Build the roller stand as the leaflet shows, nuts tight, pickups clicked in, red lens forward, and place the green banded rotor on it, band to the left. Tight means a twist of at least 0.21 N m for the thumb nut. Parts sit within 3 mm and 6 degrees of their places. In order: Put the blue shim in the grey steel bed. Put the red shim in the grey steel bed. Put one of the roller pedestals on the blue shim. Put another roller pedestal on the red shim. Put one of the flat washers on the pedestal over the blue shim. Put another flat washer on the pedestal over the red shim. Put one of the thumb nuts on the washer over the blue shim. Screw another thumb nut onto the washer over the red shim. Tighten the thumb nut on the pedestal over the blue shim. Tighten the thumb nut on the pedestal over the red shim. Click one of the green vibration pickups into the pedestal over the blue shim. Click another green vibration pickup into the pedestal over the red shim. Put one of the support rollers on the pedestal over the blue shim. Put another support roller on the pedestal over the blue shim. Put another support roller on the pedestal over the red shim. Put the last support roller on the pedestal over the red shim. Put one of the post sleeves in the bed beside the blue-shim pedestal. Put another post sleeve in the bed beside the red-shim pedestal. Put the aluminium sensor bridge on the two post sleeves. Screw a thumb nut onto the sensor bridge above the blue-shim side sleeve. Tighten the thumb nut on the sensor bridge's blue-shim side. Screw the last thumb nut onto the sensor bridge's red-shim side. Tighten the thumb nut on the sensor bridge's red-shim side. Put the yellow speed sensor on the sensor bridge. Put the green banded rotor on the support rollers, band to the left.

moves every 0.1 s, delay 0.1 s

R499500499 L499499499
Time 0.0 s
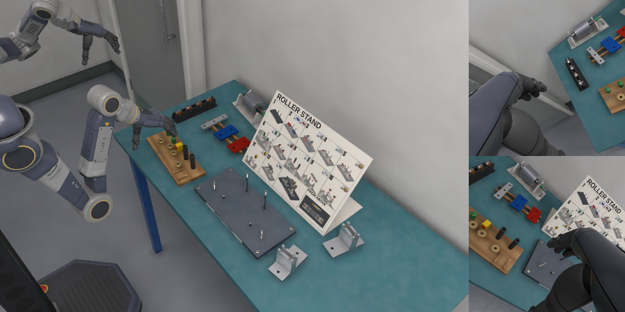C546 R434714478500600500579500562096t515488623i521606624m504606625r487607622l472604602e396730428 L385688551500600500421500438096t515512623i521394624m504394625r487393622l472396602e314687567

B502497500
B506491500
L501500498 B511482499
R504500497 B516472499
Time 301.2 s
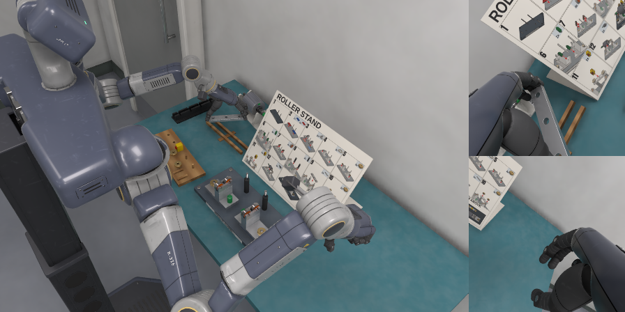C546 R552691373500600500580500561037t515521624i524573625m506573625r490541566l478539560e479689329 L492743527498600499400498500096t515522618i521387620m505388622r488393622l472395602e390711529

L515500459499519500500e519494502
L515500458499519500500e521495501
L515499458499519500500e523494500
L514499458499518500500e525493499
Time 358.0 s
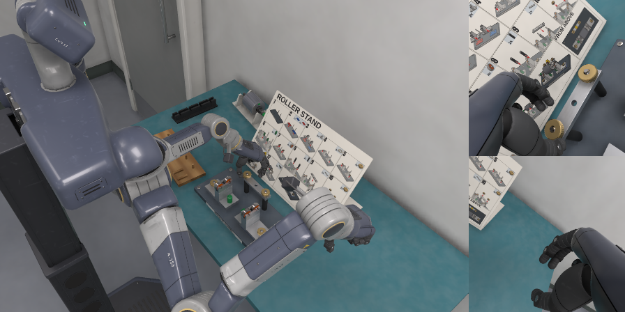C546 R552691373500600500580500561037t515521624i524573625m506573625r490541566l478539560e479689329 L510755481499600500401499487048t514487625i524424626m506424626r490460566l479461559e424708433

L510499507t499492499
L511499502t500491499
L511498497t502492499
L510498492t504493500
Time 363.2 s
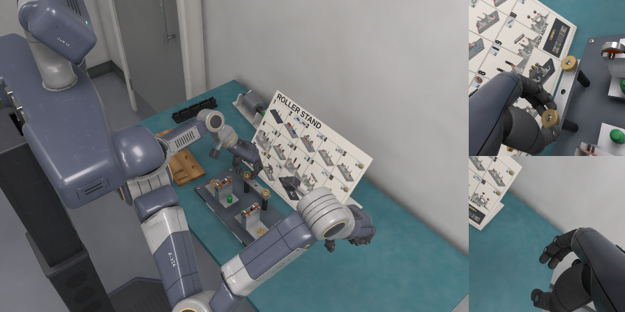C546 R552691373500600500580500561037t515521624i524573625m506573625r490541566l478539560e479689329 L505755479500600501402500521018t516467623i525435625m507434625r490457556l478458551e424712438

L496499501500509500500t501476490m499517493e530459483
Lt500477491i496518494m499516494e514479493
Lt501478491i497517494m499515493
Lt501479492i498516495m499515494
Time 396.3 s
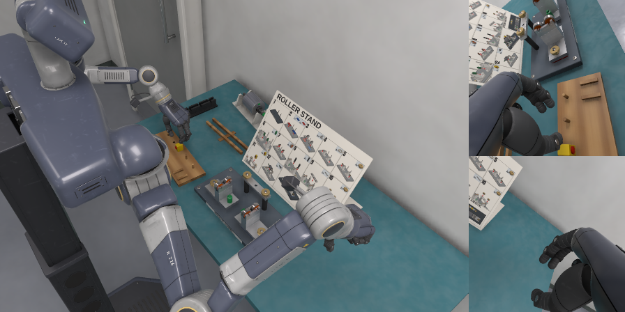C546 R552691373500600500580500561037t515521624i524573625m506573625r490540566l478539560e479689329 L444754524499600500425500566036t515479624i524428625m507427626r490460566l479461559e351694532

L497508515500518500500
L497508515500518500500
L498508515500518500500e519496511
L498512511501512500500e515498508
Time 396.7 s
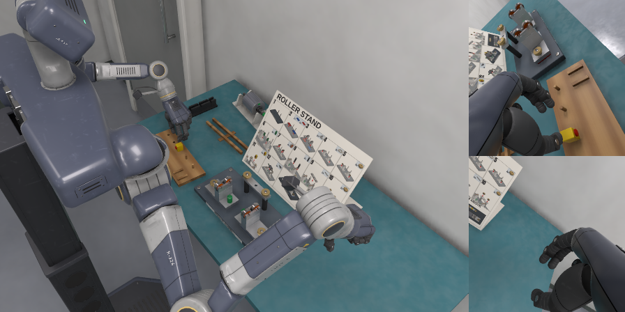C546 R552691373500600500580500561037t515521624i524573625m506573625r490540566l478539560e479689329 L444757530499600499443500582036t515479624i524428625m507427626r490460566l479461559e359693536

L499515505501506500500
L499510501
hold
L498500500500500500500
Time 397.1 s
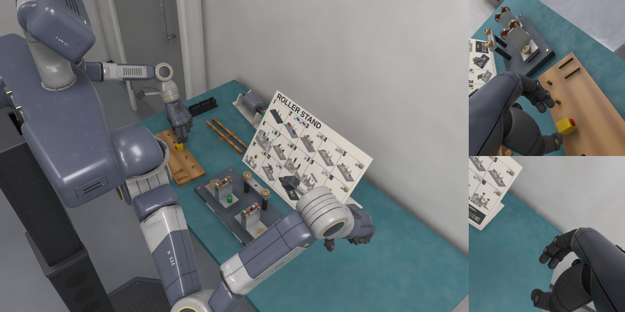C546 R552691373500600500580500561037t515521624i524573625m506573625r490540566l478539560e479689329 L444762531499600500447500585036t515479624i524428625m507427626r490460566l479461559e361694537

hold
hold
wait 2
L500506499500500499500
L500512499
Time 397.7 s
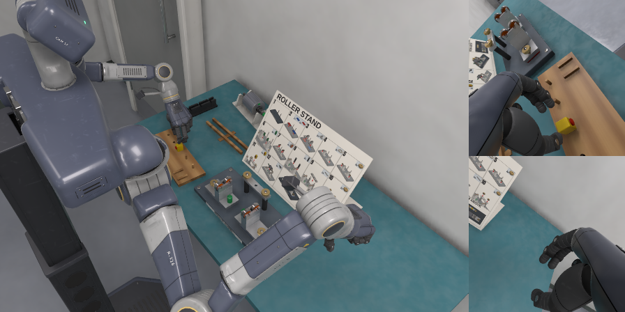C546 R552691373500600500580500561037t515521624i524573625m506573625r490540566l478539560e479689329 L444763531500600500447500585036t515479624i524428625m507427626r490460566l479461559e361695537

L499517499
L499520500
L499519500
L499515500
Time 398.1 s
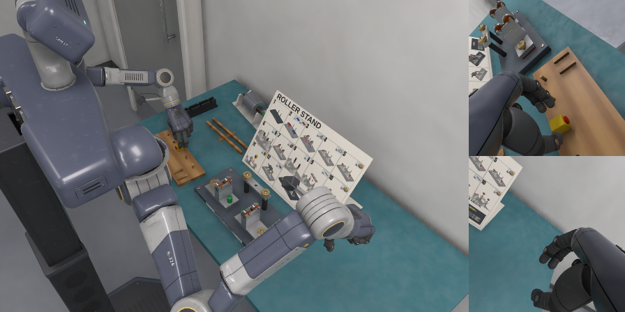C546 R552691373500600500580500561037t515521624i524573625m506573625r490540566l478539560e479689329 L444771531500600500448500585036t515479624i524428625m507427626r490460566l479461559e363699535

L499508500e502501500
hold
hold
hold
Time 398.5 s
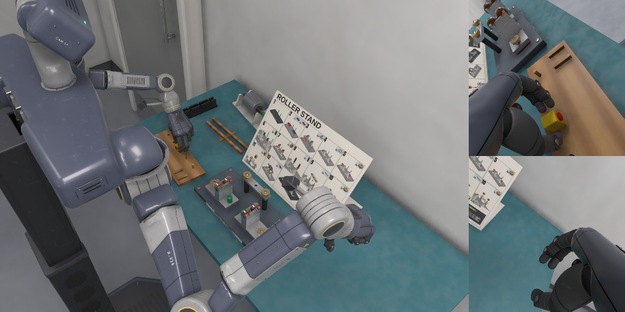C546 R552691373500600500580500561037t515521624i524573625m506573625r490540566l478539560e479689329 L444773531500600500448500585036t515479624i524428625m507427626r490460566l479461559e364699535

Lt500495500i500505500m499506500
hold
L499500499t500495500i500505500m500506500
Lt500495500i500505500m500506500
Lt500495500i500505500m500506500
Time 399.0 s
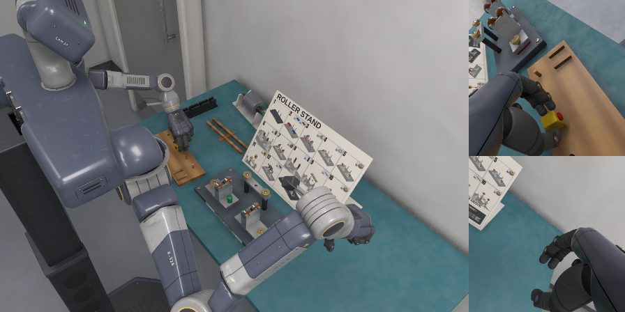C546 R552691373500600500580500561037t515521624i524573625m506573625r490540566l478539560e479689329 L444773531500600500448500585025t515473624i524433625m506434626r490460566l479461559e363699535

Lt500495500i500506500m500506500
Lt500496500i500506500m500506500
Lt500500499i500506500m500501500
Lt500494498i499502499m500503498
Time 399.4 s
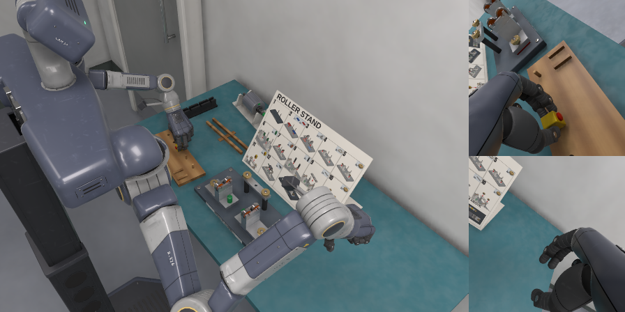C546 R552691373500600500580500561037t515521624i524573625m506573625r490540566l478539560e479689329 L444773531500600500448500585015t515470625i524440626m506440626r490460566l479461559e363699535

Lt501485495i499505497m500506496r500500498l500500498
Lt503476492i498508496m499510495r500500497
Lt503477492i498510496m499511495r500500497l501500497
L499495500r500500497
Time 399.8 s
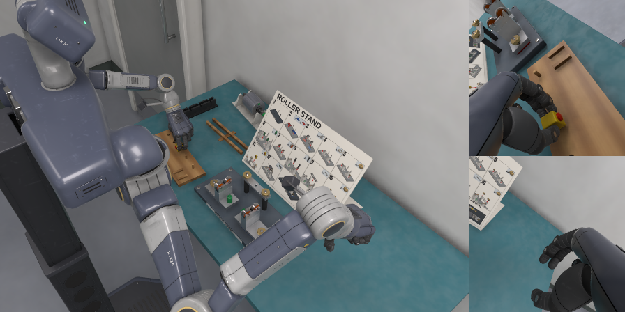C546 R552691373500600500580500561037t515521624i524573625m506573625r490540566l478539560e479689329 L444773531500600500448500585013t515468624i523440625m506440625r490460563l479461557e363699535

L499489500i499511496r500500497l501499498
L499484500r500500497l500500498
L499482500t502478492r500500497l500500498
L499486500
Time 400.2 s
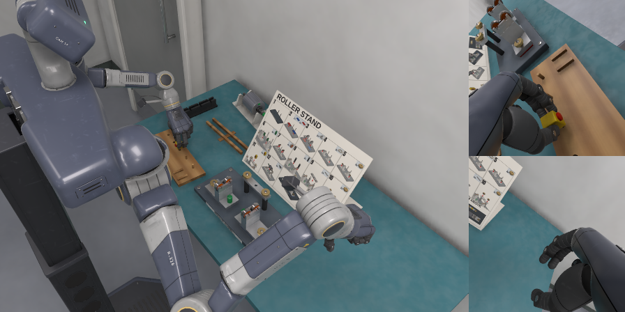C546 R552691373500600500580500561037t515521624i524573625m506573625r490540566l478539560e479689329 L444767531500600500448500585013t515468624i524440625m506440625r490460560l479460554e362697536

Lr500499497l500499498
L499498499
hold
Lr500499499l500499499
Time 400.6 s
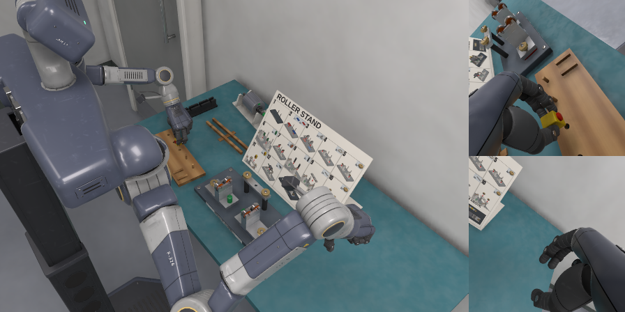C546 R552691373500600500580500561037t515521624i524573625m506573625r490540566l478539560e479689329 L444765531500600500448500585013t515468624i524440625m506440625r490459557l478459552e362697536

L499495499
L501486498e499492504
L503473496r499499499e499486507
L506461494e499483509
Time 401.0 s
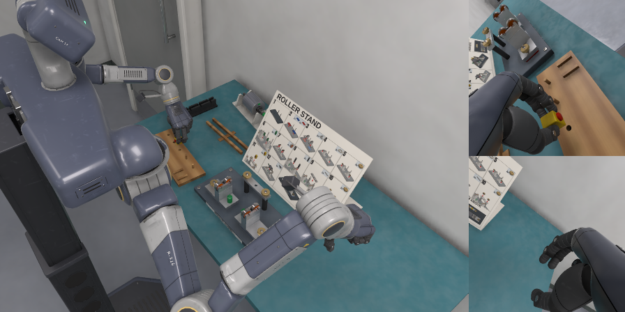C546 R552691373500600500580500561037t515521624i524573625m506573625r490540566l478539560e479689329 L445759530500600500448500585013t515468624i524440625m506440625r490458557l478458551e361693537

L511455489500499500500e503482510
L519455482500499500500e511482512
L527464475e521487512
L534479469500499500500e530492511
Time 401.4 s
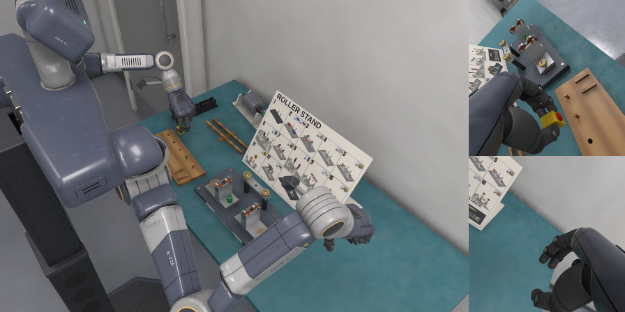C546 R552691373500600500580500561037t515521624i524573625m506573625r490540566l478539560e479689329 L451743525500600500447500585013t515468624i524440625m506440625r490458556l478458551e366686542

L539490465500498500500e536498508
L540496464500498499500e540501505
L540499463e542501503
L540500463500498499500e545500500
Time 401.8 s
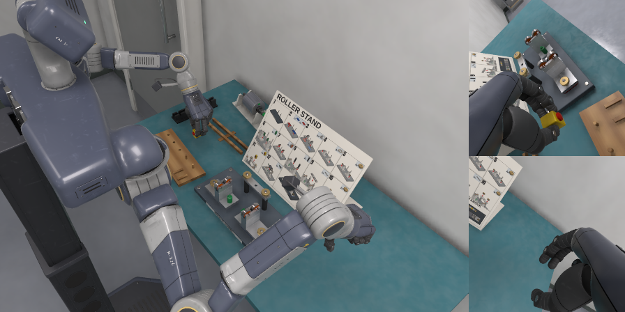C546 R552691373500600500580500561037t515521624i524573625m506573625r490540566l478539560e479689329 L468739510500600500445500583013t515468624i524440625m506440625r490458556l478458551e383685545

L540500464e546499497
L540499464500498499500e547498494
L540499464500498499500e547497491
L540499463
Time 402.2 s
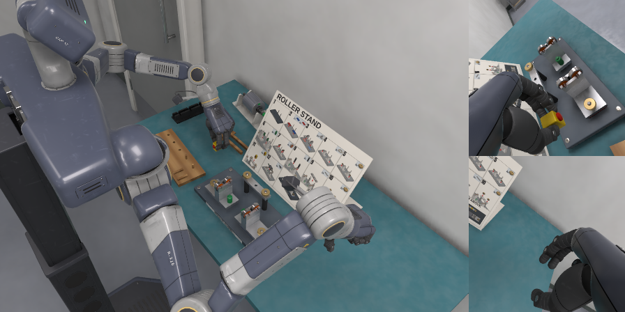C546 R552691373500600500580500561037t515521624i524573625m506573625r490540566l478539560e479689329 L486739493500600500443500582013t515468624i524440625m506440625r490458556l478458551e404684542

L540500464500498499500
L539500464e545497479
L538501466500498499500e543497476
L535503468e539498474
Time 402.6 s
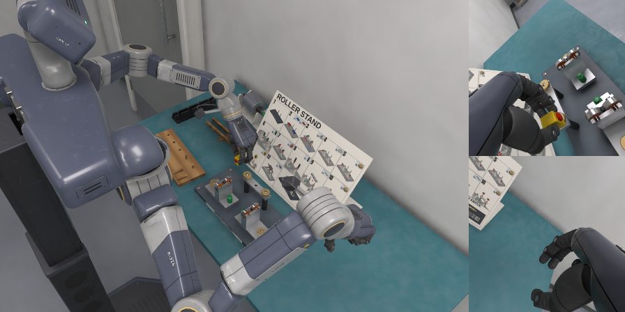C546 R552691373500600500580500561037t515521624i524573625m506573625r490540566l478539560e479689329 L506739475500600500441500580013t515468624i524440625m506440625r490458556l478458551e424683533

L525509477e527502478
L511516490e512507487
L501516499
hold
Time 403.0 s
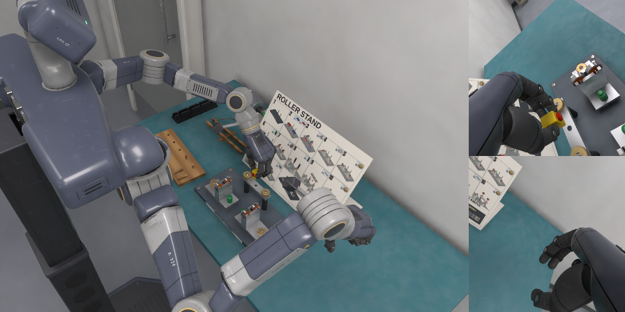C546 R552691373500600500580500561037t515521624i524573625m506573625r490540566l478539560e479689329 L514745469500600500440500580013t515468624i524440625m506440625r490458556l478458551e431685526

L498501502500499499500
hold
hold
L499503499
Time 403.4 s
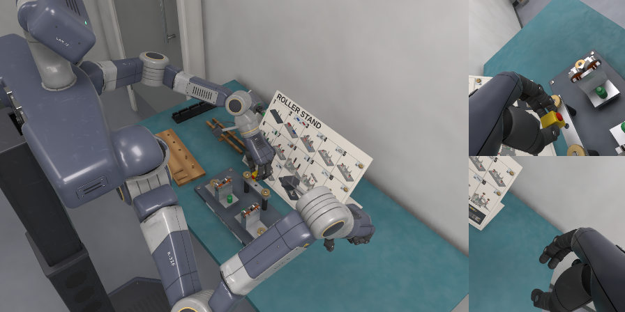C546 R552691373500600500580500561037t515521624i524573625m506573625r490540566l478539560e479689329 L513745469501600500440500580013t515468624i524440625m506440625r490458556l478458551e431685527

L499507500
L498511500
L498512500
L498512500
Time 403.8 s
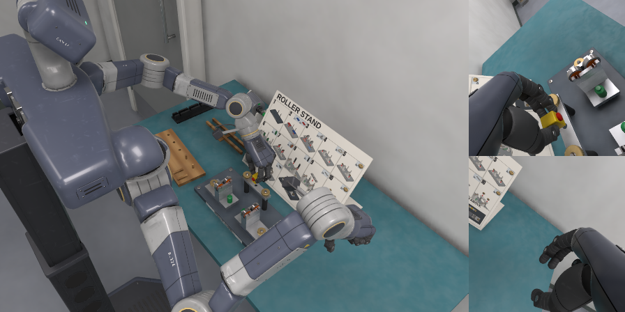C546 R552691373500600500580500561037t515521624i524573625m506573625r490540566l478539560e479689329 L514749469501600500440500580013t515468624i524440625m506440625r490458556l478458551e431688525

L499510500
L499506500
hold
hold
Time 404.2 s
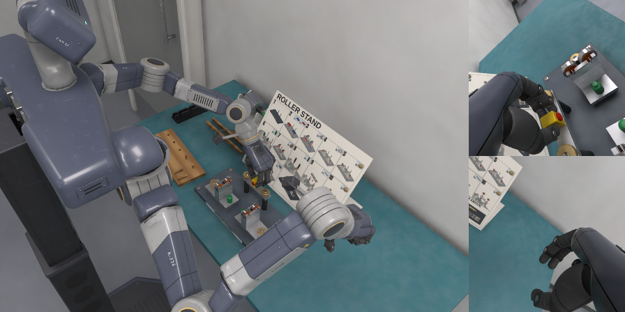C546 R552691373500600500580500561037t515521624i524573625m506573625r490540566l478539560e479689329 L514753469501600500440500580013t515468624i524440625m506440625r490458556l478458551e431690525

L498499500501500500500t502483495i498508497m500508497r500499500
Lt500494498i499503499m500503499
Lt500501500i500499500m500499500r500501500
Lt500502500i501498500m500498500r500501500
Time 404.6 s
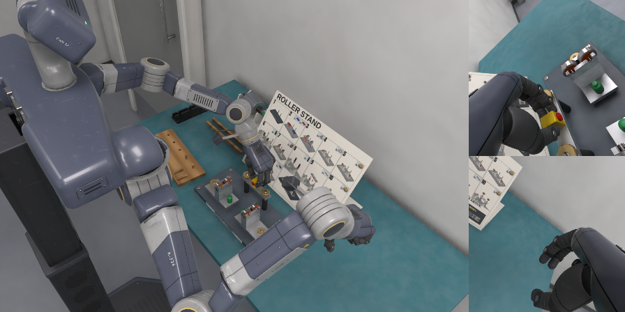C546 R552691373500600500580500561037t515521624i524573625m506573625r490540566l478539560e479689329 L514753469501600501440499580015t515469624i524439625m506440625r490458556l478458551e431689525

Lt500503500i500497500m500497500
Lt500504500i500496500m500496500
Lt500507500i500492500m500491500r500501504l500501501
Lt500505500l501502505
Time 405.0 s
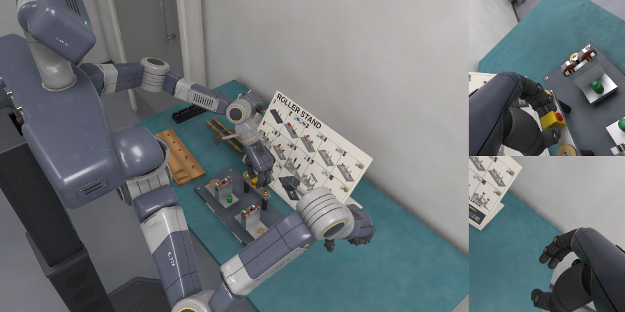C546 R552691373500600500580500561037t515521624i524573625m506573625r490540566l478539560e479689329 L514753469501600501440499580025t515474624i524434625m506434625r490459557l478459552e431689525

Lr500501507l500501504
Ll500501502
Li499499500r500500504l500500502
hold
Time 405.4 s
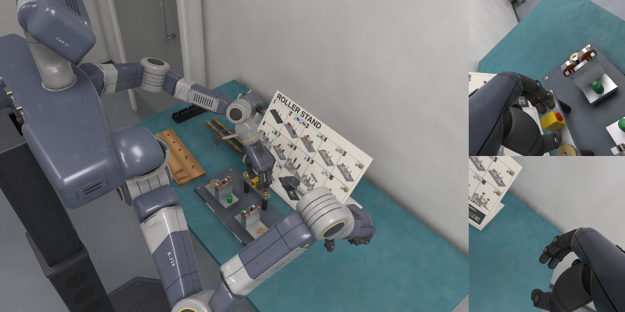C546 R552691373500600500580500561037t515521624i524573625m506573625r490540566l478539560e479689329 L514753469501600501440499580033t515477624i524430625m506429625r490460565l478460556e431689525

L498498501r500500502
L498493501l500500502
L499486500
L499479500e502488504
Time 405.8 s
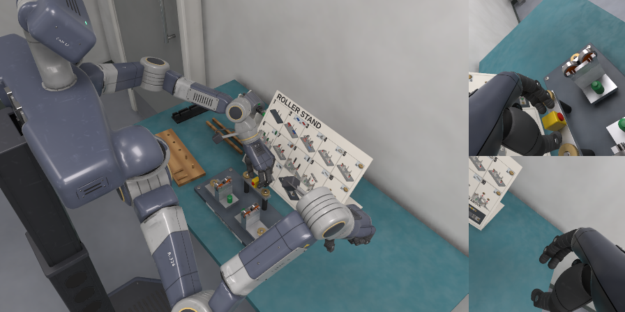C546 R552691373500600500580500561037t515521624i524573625m506573625r490540566l478539560e479689329 L514749469501600501440499580033t515477624i523429625m506429625r490460566l478460558e431688525

L498474500l501500501e502484506
L498472500e502485505
L498472500e502487504
L499477500l500501501e502489503
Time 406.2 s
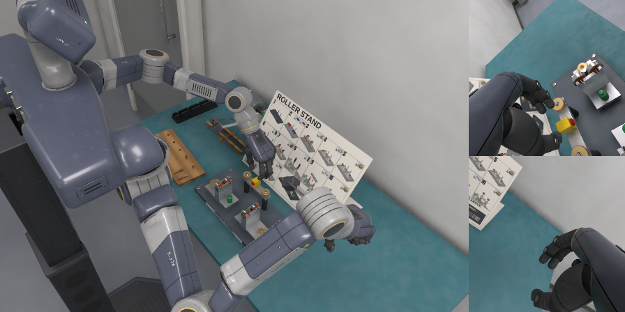C546 R552691373500600500580500561037t515521624i524573625m506573625r490540566l478539560e479689329 L513738469501600501440499580033t515477624i523429625m506429625r490460566l479460559e431682528

L499483500e502493501
L499490500e501496500
Le502498499
hold
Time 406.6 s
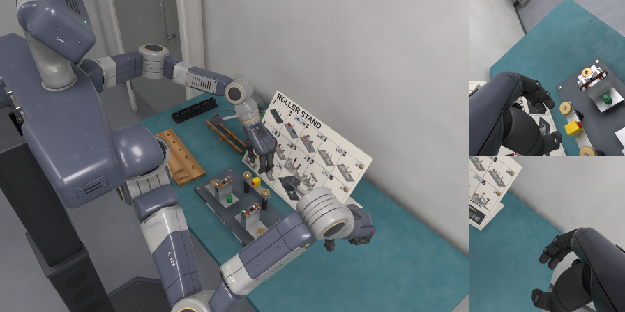C546 R552691373500600500580500561037t515521624i524573625m506573625r490540566l478539560e479689329 L514734469501600501440499580033t515477624i523429625m506429625r490460566l478461560e432679528

hold
B501500500
B507500500
B518500500
B531500499
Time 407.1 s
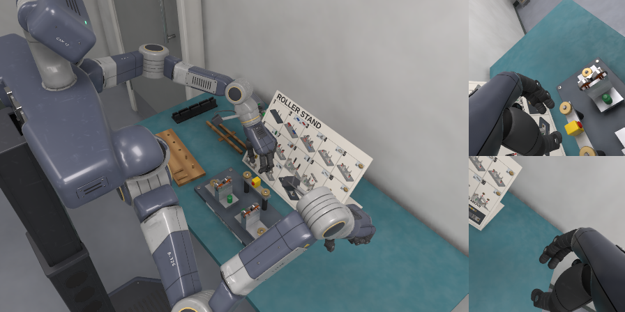C546 R553691373500600501580500561037t515521624i524573625m506573625r490540566l478539560e482689331 L514734470501600502440499580033t515477624i523429625m506429625r490460566l478461560e435680530

B540500499
B545500500
B544500500
B539500499
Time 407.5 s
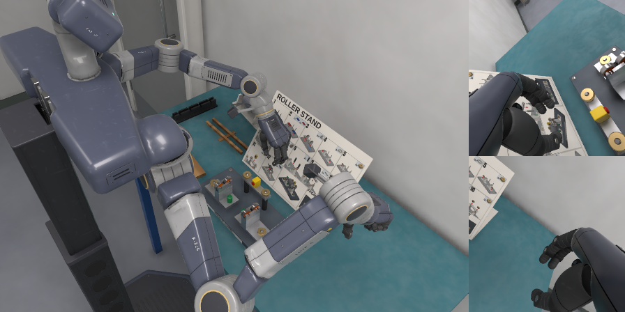C546 R568691385500600500580500561037t515521624i524573625m506573625r490540566l478539560e497689342 L530734481500600501440499580033t515477624i523429625m506429625r490460566l478461560e450680541

B529500499
B516500500
hold
L495497498500500499500
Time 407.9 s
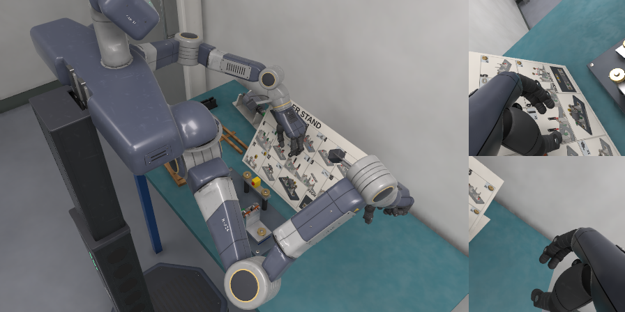C546 R576691391499600500580500560037t515521624i524573625m506573625r490540566l478539560e502689347 L538734487500600501440499580033t515477624i523429625m506429625r490460566l478461560e456679547

hold
hold
hold
hold
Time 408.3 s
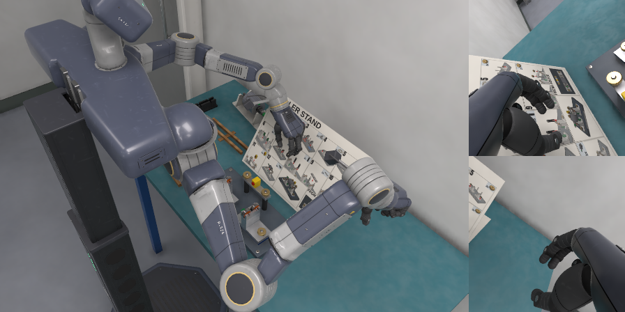C546 R575691390500600500580500560037t515521624i524573625m506573625r490540566l478539560e503689347 L537734487501600501440500580033t515477624i523429625m506429625r490460566l478461560e456680546

hold
hold
hold
hold
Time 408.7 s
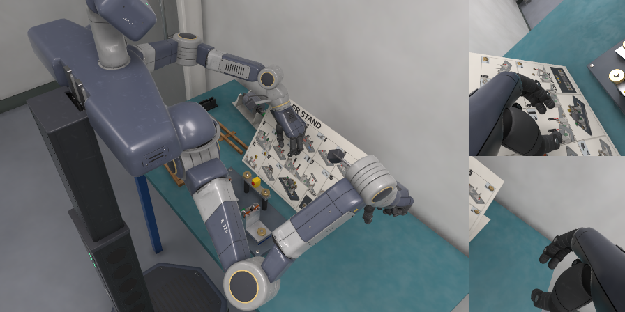C546 R576691390500600500580500560037t515521624i524573625m506573625r490540566l478539560e503689347 L538734487501600501440500580033t515477624i523429625m506429625r490460566l478461560e456680546

Lt500501501i500499501
Lt500507502i500491503m500495501r500500503
Lt500519502i499479502m499484502r500500521l502504510
Lt500528499i498475499m499473501r497477548l500493535
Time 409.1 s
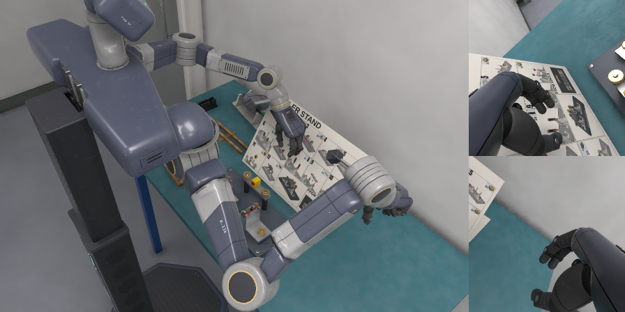C546 R576691390500600500580500560037t515521624i524573625m506573625r490540566l478539560e503689347 L538734487501600501440500580050t514485626i523418628m506422627r490461573l479463563e456680546

Lt501527497i498478497m498472499r497448551l495461547
Li499485497m498481498r497437530l491438531
Lm499491498r501461507l494447507
Lr501481498l499474494
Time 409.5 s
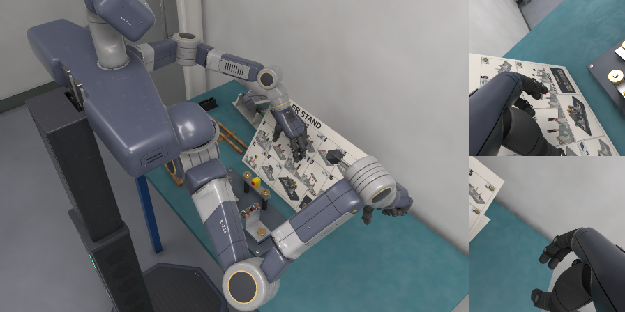C546 R575691390500600500580500560037t515521624i524573625m506573625r490540566l478539560e503689347 L537734487501600501440500580096t515512623i522395625m504394626r487401624l472407608e456680546

Lr501492498l500489495
L495499502500499500500t500493501i500505501m500505500r500501499l500499500
L488497507500496500500r500503499
L478494514500493500500m500505500r500504500
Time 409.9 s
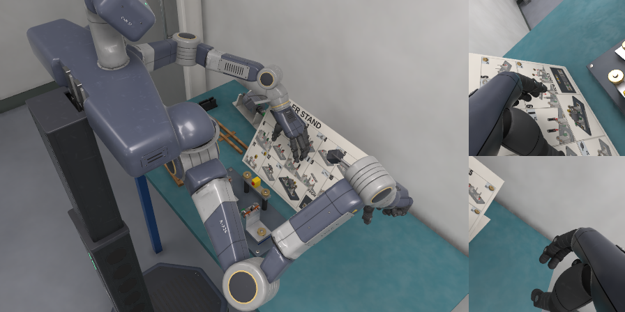C546 R576691390500600500580500560037t515521624i524573625m506573625r490540566l478539560e503689347 L536734487501600501439500579095t515508624i521400626m504396625r488397622l472400605e454680548

L467491522500489500500m500504500r500503500
L459489528500487500500e457493528
L456489531500485500500i500495498e452490527
L457490533500484500500t500494501e450491522
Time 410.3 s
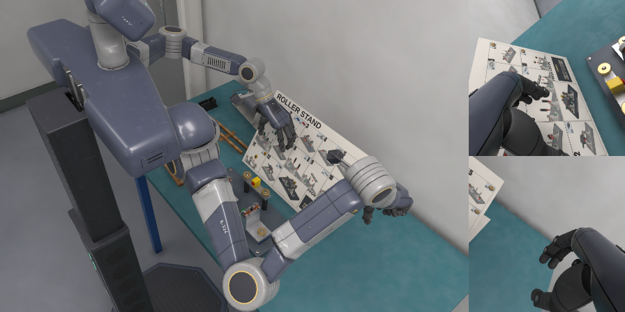C546 R575691391500600500580500560037t515521624i524573625m506573625r490540566l478539560e503689347 L520729499501600501424500565087t515505624i521405627m504401625r488401622l472401605e436677560

L462491536499483500500t500499500e449493517
L469493540499482501500t500501500i500498498e452494512
L476496544500481501500i500498498e458496507
L482498546500481501500i500497498e463496504
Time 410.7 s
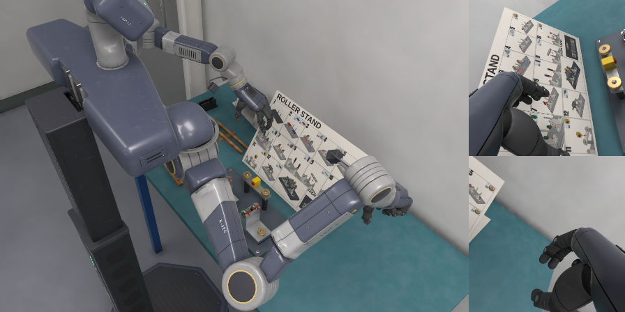C546 R575691390500600500580500560037t515521624i524573625m506573625r490540566l478539560e503689347 L506726517501600501409501542086t515505624i521406627m504401625r488401622l472401605e414675566

L486499546500482501500i500496498
L488500547500482501500i500496498
L489500547500481500500i500496498
L489500547500481500500i500496498e478499498
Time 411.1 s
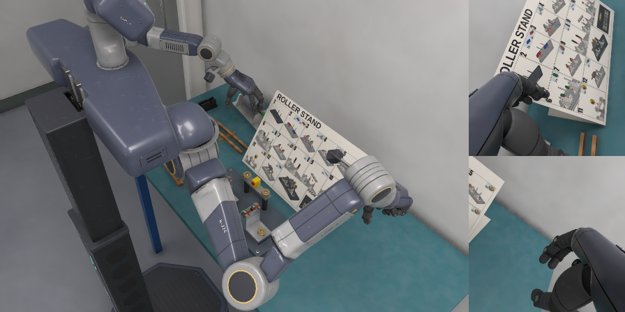C546 R575691390500600500580500560037t515521624i524573625m506573625r490540566l478539560e503689347 L502727535500600500402500519086t515505624i521406627m504401625r488401622l472401605e401675566

L491501547501481500500i500496498e483495499
L494504548501481500500i500496498
L500509548500482500500i501496498
L507515547500483500500i501496498
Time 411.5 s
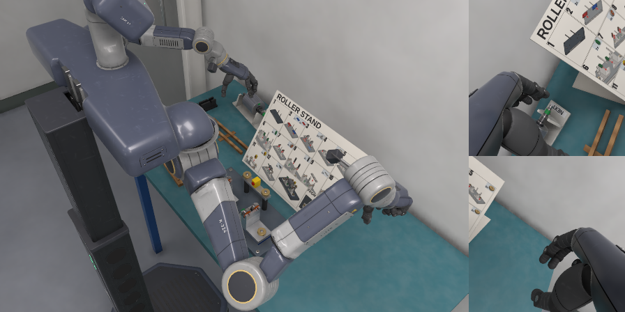C546 R575691390500600500580500560037t515521624i524573625m506573625r490540566l478539560e503689347 L499728555500600500401500490086t515505624i520406628m504401625r488401622l472401605e396675565

L514522545500484500500i500496498e517510500
L520526542500485500500i500496498e523511500
L523527540501486500500i500496498e529512499
L523527538501487499500i500496498e532511498
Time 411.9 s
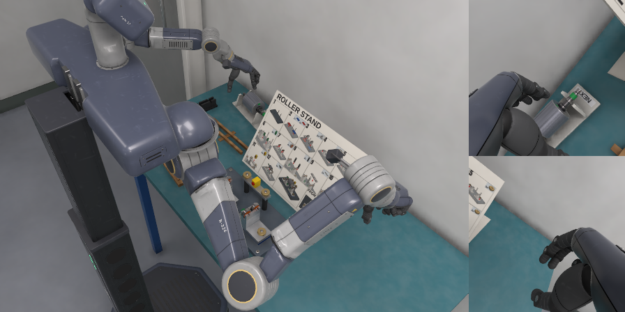C546 R575691391500600500580500560037t515521624i524573625m506573625r490540566l478539560e503689347 L506738575499600499406499467086t515505624i521407628m504401625r488401622l472401605e405679565

L522527537501488499500i500496498e533509497
L518525530501490500500i500496498e530510495
L510522517501494500500i500496498e520510495
L504516506i501496498
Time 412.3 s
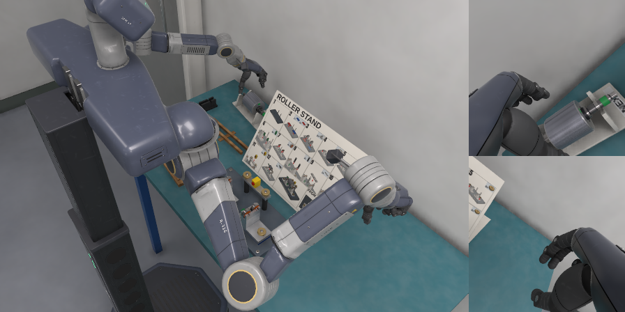C546 R575691391500600500580500560037t515521624i524573625m506573625r490540566l478539560e503689347 L515749589499600499413499452086t515505624i520407628m504401625r488401622l472401605e417683563

L500508501501499499500i501496498
L499501499i500496498
Li500496498
Li500496498
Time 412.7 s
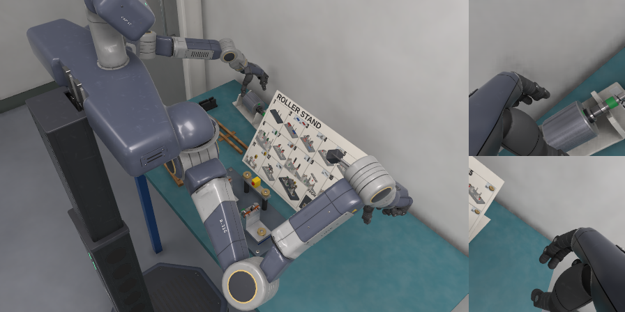C546 R575691390500600500580500560037t515521624i524573625m506573625r490540566l478539560e503689347 L516752590500600500413500450086t515505624i521407628m504401625r488401622l472401605e417685563

L500503500i500496498
L500509500i500496498
L500515500i500496498
L500521500500501500500i500496498
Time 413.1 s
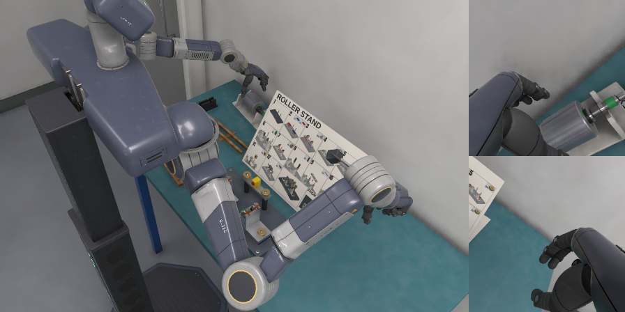C546 R575691390500600500580500560037t515521624i524573625m506573625r490540566l478539560e503689347 L516756590500600500413500450086t515505624i520407628m504401625r488401622l472401605e418687562

L499526500i501496498
L499527500i501496498
L499525500i500496498
L499520499i500496498e507507495
